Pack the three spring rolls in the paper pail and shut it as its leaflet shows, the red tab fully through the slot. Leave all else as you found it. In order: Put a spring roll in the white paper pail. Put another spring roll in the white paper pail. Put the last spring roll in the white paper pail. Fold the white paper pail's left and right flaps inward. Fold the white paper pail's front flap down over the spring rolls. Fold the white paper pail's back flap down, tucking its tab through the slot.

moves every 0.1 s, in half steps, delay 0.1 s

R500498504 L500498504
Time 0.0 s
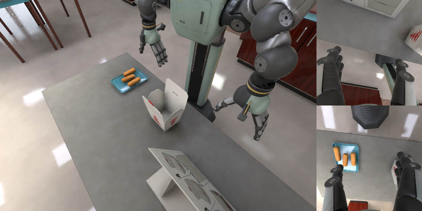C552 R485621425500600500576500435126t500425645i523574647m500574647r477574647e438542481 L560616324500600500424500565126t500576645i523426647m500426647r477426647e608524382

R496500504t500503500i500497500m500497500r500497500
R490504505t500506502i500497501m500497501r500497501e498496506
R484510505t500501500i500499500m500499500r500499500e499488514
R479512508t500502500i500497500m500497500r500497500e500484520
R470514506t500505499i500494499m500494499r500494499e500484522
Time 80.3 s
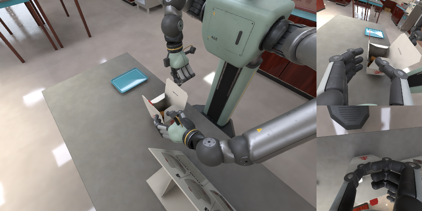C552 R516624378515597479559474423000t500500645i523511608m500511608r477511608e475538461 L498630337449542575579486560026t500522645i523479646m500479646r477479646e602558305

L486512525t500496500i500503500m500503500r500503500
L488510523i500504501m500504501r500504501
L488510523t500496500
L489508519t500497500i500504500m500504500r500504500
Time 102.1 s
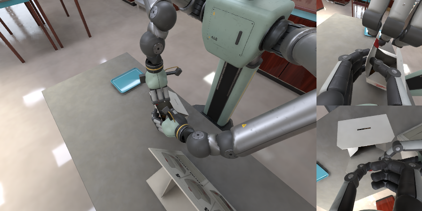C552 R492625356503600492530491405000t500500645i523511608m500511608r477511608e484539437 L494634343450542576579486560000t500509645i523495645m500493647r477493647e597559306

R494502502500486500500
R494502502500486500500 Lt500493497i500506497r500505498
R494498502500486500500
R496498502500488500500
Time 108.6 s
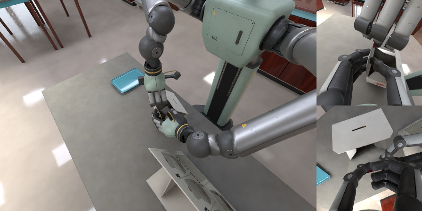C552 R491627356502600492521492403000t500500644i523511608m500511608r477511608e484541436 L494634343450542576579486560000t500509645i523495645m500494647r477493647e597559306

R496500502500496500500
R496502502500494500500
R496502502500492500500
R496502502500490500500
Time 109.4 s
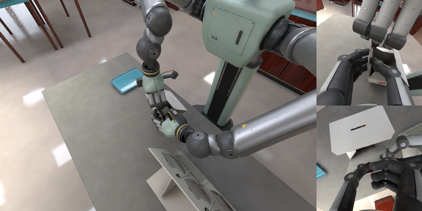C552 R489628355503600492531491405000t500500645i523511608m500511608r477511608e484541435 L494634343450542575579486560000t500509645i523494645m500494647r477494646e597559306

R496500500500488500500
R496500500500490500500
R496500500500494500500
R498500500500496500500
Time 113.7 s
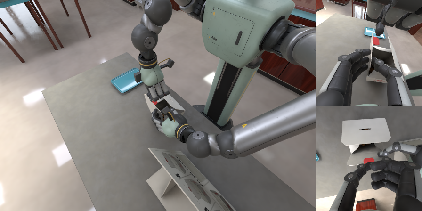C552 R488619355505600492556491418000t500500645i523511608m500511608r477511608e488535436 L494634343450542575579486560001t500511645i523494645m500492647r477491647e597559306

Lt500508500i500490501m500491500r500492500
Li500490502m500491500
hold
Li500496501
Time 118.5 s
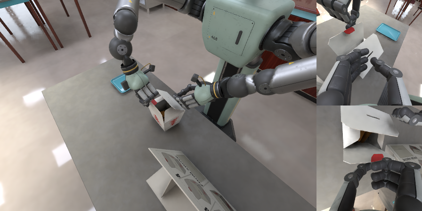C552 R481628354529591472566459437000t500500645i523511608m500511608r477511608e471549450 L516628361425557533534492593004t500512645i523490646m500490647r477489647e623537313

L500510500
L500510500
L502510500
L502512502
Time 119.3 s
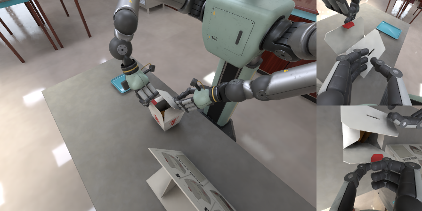C552 R481628354529591472566459437000t500500645i523511608m500511608r477511608e471549450 L515633360425557534535491593004t500512645i523490646m500490647r477489647e621540311

L498510504
L498510502
L500510502
L502510502
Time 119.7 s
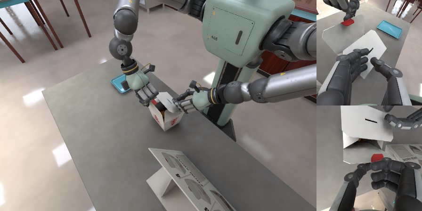C552 R481628354529591472566459437000t500500645i523511608m500511608r477511608e471549450 L515635360425557534535491593004t500512645i523490646m500490647r477490647e618542310

L500508502
L500506502r500499500
hold
hold
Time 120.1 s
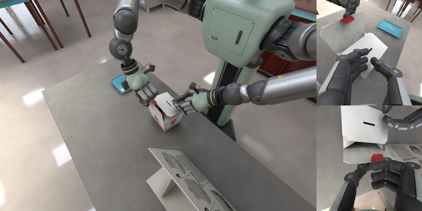C552 R481628354529591472566459437000t500500645i523511608m500511608r477511608e471549450 L515637360425557534535492593004t500512645i523490646m500490647r477490646e618543310

hold
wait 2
R504498504
R508496503
R513494507 Lr500499501
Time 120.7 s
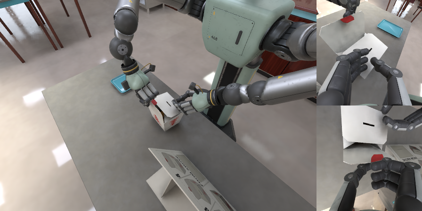C552 R481628354529591472566459437000t500500645i523511608m500511608r477511608e471549451 L515637360425557534535492593004t500512645i523490646m500490647r477490646e618543310

R517494509
R517496511
R517494511
R517496513 Lr500498500
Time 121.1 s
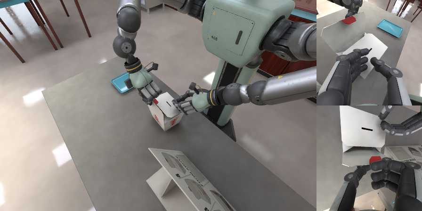C552 R485627356529591472566459437000t500500645i523511608m500511608r477511608e471549453 L515637360425557534535491593004t500512645i523490646m500490647r477490647e618543310

R515498513t500501500e499496510
R515502513e499496508 Lr500497501
R517502513
R517504515t500501499
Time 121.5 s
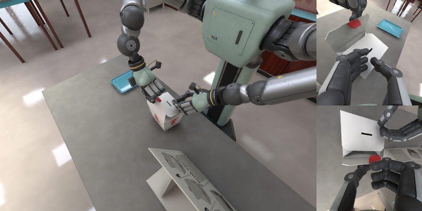C552 R487627358529591472566459437000t500500645i523511608m500511608r477511608e470548454 L515637360425557534535491593004t500512645i523490646m500490647r477490646e618543310

R517506517
R515506515
R515508511 Lr500497502
R515510511
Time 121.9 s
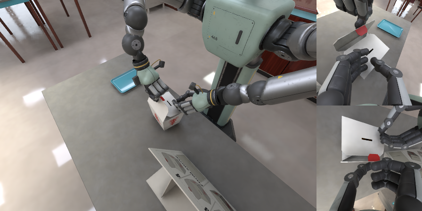C552 R490629360529591472566459437000t500501645i523511608m500511608r477511608e469549457 L515637360425557534535491593004t500512645i523490646m500490647r477490646e618543310

R515510511 Lr500497502
R515510509
R513510507t500499500 Lr500496501
R513510507
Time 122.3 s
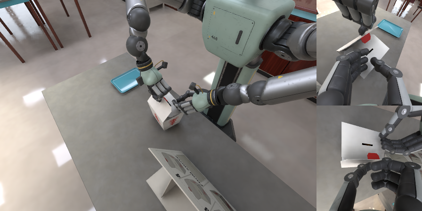C552 R493631362529591472566459437000t500501644i523511608m500511608r477511608e468550458 L515637360425557534535491593004t500512645i523490646m500490647r477490647e618543310

R513512509t500499501
R513514509
R511514507
R507512508t500499501
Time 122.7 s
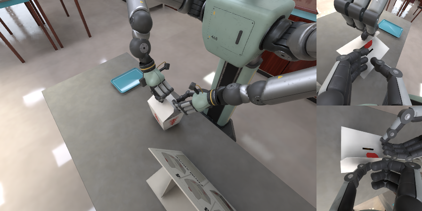C552 R496634363529591472566459437000t500500645i523511608m500511608r477511608e468551458 L515637360425557534535491593004t500512645i523490646m500490647r477490647e618543309

R504508506
R502504504
hold
R500500504
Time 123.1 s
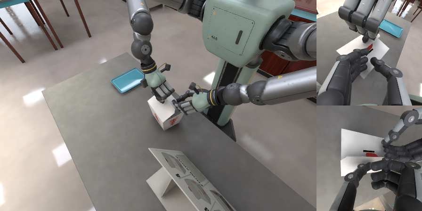C552 R496636364529591472566459437000t500500645i523511608m500511608r477511608e467553459 L515637360425557534535491593004t500512645i523490646m500490647r477489647e618543309

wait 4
Rt500498501
R502500502
hold
hold
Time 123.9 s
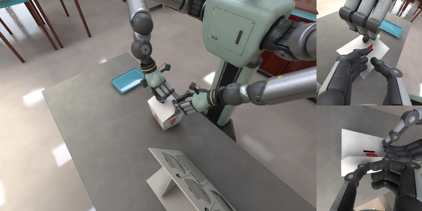C552 R497636364529591472566459437000t500500645i523511608m500511608r477511608e467553459 L515637360425557534535491593004t500512645i523490646m500490647r477489647e618543309

Lr500498501
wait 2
R500502502
R502504502t500498500
R502504502
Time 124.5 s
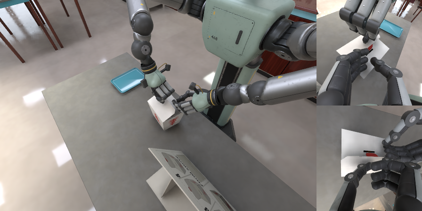C552 R496636364529591472566459437000t500500645i523511608m500511608r477511608e467553459 L515637360425557534535491593004t500512645i523490646m500490647r477489647e618543309

Lr500499500
R502502502
R502504504t500499501
R502506504
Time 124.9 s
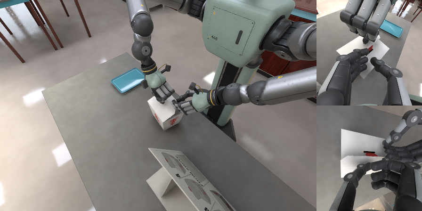C552 R497637364529591472566459437000t500499645i523511608m500511608r477511608e467553459 L515637360425557534535491593004t500512645i523490646m500490647r477488647e618543309

hold
R500504502 Lr500501500
Rt500499501
R502502502
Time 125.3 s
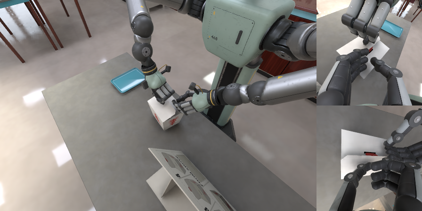C552 R497638364529591472566459437000t500500645i523511608m500511608r477511608e467554458 L515637360425557534535491593004t500512645i523490646m500490647r477488647e618543309

hold
hold
hold
Rt500501500
hold
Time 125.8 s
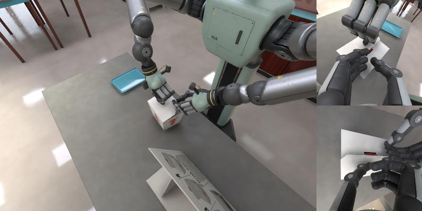C552 R497638364529591472566459437000t500499645i523511608m500511608r477511608e467554458 L515637360425557534535491593004t500512645i523490646m500490647r477489647e618543309

hold
R500500502
R500502502t500499500
R500504502
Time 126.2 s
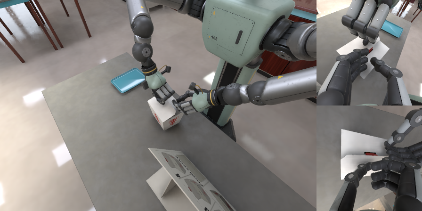C552 R497639364529591472566459437000t500501645i523511608m500511608r477511608e467554458 L515637360425557534535491593004t500512645i523490646m500490647r477489647e618543309

R502504502
R502504504
R502504504
R500504504
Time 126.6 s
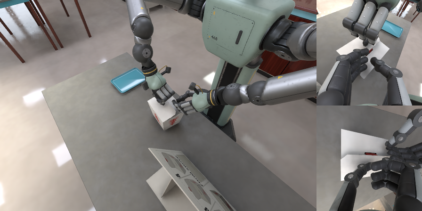C552 R497640364529591472566459437000t500501645i523511608m500511608r477511608e466555458 L515637360425557534535491593004t500512645i523490646m500490647r477489647e618543309

R500504502t500498501
R500504502
R502504502
Re502498498
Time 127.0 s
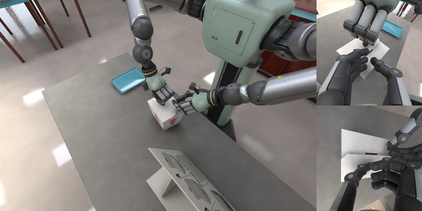C552 R497641364529591472566459437000t500501645i523511608m500511608r477511608e466555458 L515637360425557534535491593004t500512645i523490646m500490647r477489647e618543309

R502502502t500498501
R502504502
Rt500498501
R500504504
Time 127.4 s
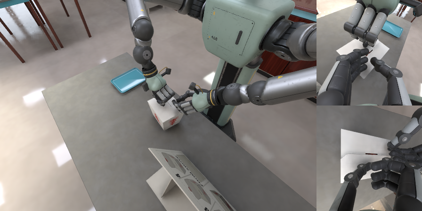C552 R497641364529591472566459437000t500500645i523511608m500511608r477511608e466555458 L515637360425557534535491593004t500512645i523490646m500490647r477489647e618543310

R500506504
hold
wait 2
R502500502t500496502 L502498500
R502498502 L502496500
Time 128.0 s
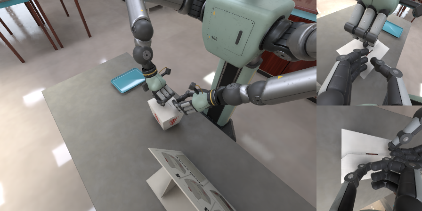C552 R497642364529591472566459437000t500501644i523511608m500511608r477511608e466555458 L515637360425557534535491593004t500512645i523490646m500490647r477489647e618543310

R502494502 L502492500
R500488504t500496502 L504490500
R500484504 L504488498
R500482502t500501500 L504488496
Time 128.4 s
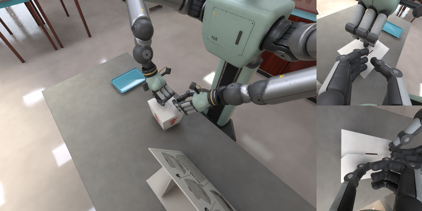C552 R497640365529591472566459437000t500498646i523511608m500511608r477511608e467554459 L515636360425557534535491593004t500512645i523490646m500490647r477489647e620542310

R500482502t500502499 L504488496
R500484502 L506490498
R500484504t500502499 L504490498
R500484506 L504490498
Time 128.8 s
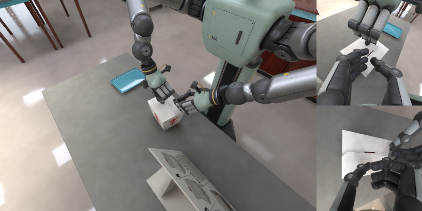C552 R497637365529591472566459437000t500499645i523511608m500511608r477511608e467553459 L516633359425557534535491593004t500512645i523490646m500490647r477489647e622541311

R498484506 L504490498
R500488504 L506490498
R500490502 L504492500
R500492502 L504494502
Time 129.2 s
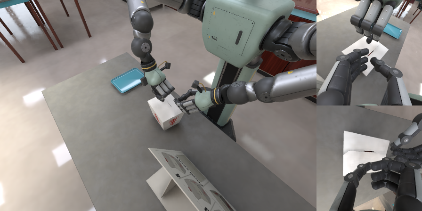C552 R497634365529591472566459437000t500500645i523511608m500511608r477511608e467552460 L517632358425557534535491593004t500512645i523490646m500490647r477489647e625541311

L502496502
hold
hold
R500494504 L506492496t500503501i500497501m500498500r500498500
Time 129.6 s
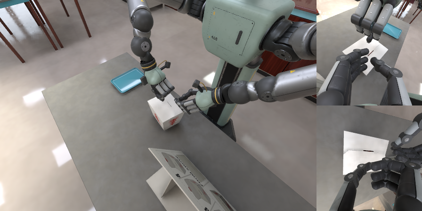C552 R496634365529591472566459437000t500500645i523511608m500511608r477511608e467552460 L517631357425557534535491593004t500512645i523490646m500490647r477489647e625540311

R500488506 L511486489t500502501r500499500
R500482506 L515478483t500505500i500494500m500495499r500495499
R501478508e504486506 L518474479t500501500i500499500m500499500r500499500
R497474508e505484508 L520472472t500504500i500496500m500496500r500496500
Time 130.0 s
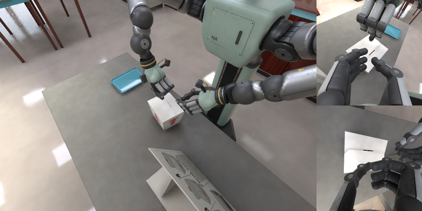C552 R496631366529591472566459437000t500500645i523511608m500511608r477511608e467551461 L519628354425557534535491593010t500515645i523487647m500487646r477487646e630540312

R497472508e505488508 L520472470500498498500t500502500i500499500m500499500r500499500
R497472508e505488508 L518476469500496496500t500505500i500495500m500495500r500496500
R497474508 L518478469500496494500t500501500i500499500m500499500r500499500
R497472508 L519482464499494492500t500504500i500496500m500496500r500496500
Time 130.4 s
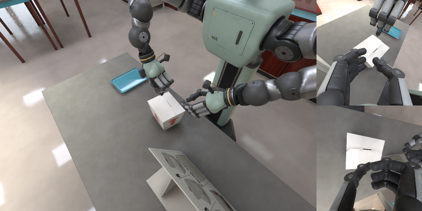C552 R495625367529591472566459437000t500500645i523511608m500511608r477511608e469547463 L523623347425558532533491594016t500518645i523484647m500484647r477484647e640539315

R499474510 L521488460499490490500t500501500i500499500m500499500r500499500
R499474512502502502500 L521492460499488488500t500505500i500496500m500495500r500495500
R497476514 L521492462501488486500t500501500i500499500m500499500r500499500
R497480518504502504500 L521490462501488484500t500504500i500496500m500496500r500496500
